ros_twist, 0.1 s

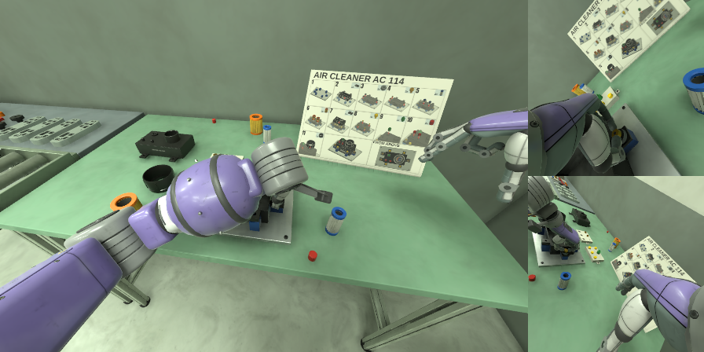R 438 -349 1052, -1 0 -100, 90 43 -1, 96, tips 15 -12 123, 23 106 124, 6 106 125, -10 41 66. L 513 -34 902, 6 14 -99, -97 24 -3, 4, tips 18 -33 106, 18 -59 108, 7 -45 63, -10 -43 56. Base. Head 0 41. Camera 186 0 1267, 75 0 -66, 0 -100 0

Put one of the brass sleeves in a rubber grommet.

right_twist: {linear: {x: 0.000, y: 0.000, z: 0.000}, angular: {x: 0.00, y: 0.00, z: 0.00}}
right_gripper: {position: 0.096}
right_thumb: {thumb_x: 0.000, thumb_y: 0.000, thumb_z: 0.000}
right_index: {index_x: 0.000, index_y: 0.000, index_z: 0.000}
right_middle: {middle_x: 0.000, middle_y: 0.000, middle_z: 0.000}
right_ring: {ring_x: 0.000, ring_y: 0.000, ring_z: 0.000}
left_twist: {linear: {x: 0.000, y: 0.000, z: -0.010}, angular: {x: 0.00, y: 0.00, z: 0.00}}
left_gripper: {position: 0.000}
left_thumb: {thumb_x: 0.000, thumb_y: 0.000, thumb_z: 0.000}
left_index: {index_x: 0.000, index_y: 0.000, index_z: 0.000}
left_middle: {middle_x: 0.000, middle_y: 0.000, middle_z: 0.000}
left_ring: {ring_x: 0.000, ring_y: 0.000, ring_z: 0.000}
cmd_vel: {linear: {x: 0.000, y: 0.000}, angular: {z: 0.00}}
head: {pan: 0.00, tilt: 0.00}
